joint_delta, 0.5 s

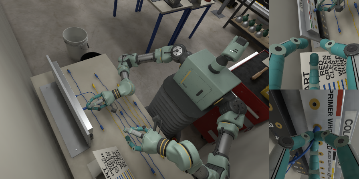R joints 46 40 -54 117 21 -92 130, 639 -234 190, 95 -13 -28, 15 -60 78, 2, tips 0 -9 147, 7 4 146, -9 5 147. L joints 80 30 -45 93 117 -92 93, 586 37 377, 30 -75 -59, -95 -21 -22, 25, tips 0 21 146, 18 -10 147, -18 -10 146. Torso joints 360. Base. Camera 788 140 1018, -44 -35 -83, -81 56 20

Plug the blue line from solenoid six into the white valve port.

R513492497463494531486498t500507496i493496496m510494494 L499497500491500499494501i501499500m500500500 B500500500
